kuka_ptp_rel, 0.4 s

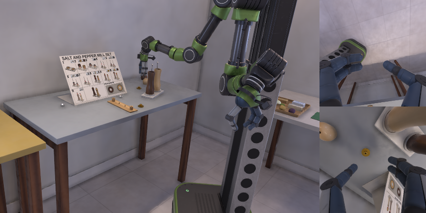R joints 33 19 81 -21 -67 -139, 533 -553 128, 5 5 -100, -34 94 3, 70, tips 0 -45 146, 12 43 146, -12 43 147. L joints 95 -7 131 36 -102 130, 120 552 233, 0 0 -100, 87 50 0, 42, tips 0 30 129, 12 -29 131, -12 -29 131. Torso joints 732. Base. Camera 418 1408 605, -2 -94 -35, -100 -1 9

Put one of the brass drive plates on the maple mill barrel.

R: PTP_REL {A1 -0.20, A2 4.55, A3 -16.57, A4 -5.30, A5 10.04, A6 5.95}
R: GRIP(70.3)
L: PTP_REL {A1 0.15, A2 0.04, A3 -0.05, A4 0.10, A5 -0.06, A6 -0.09}
L: GRIP(41.7)
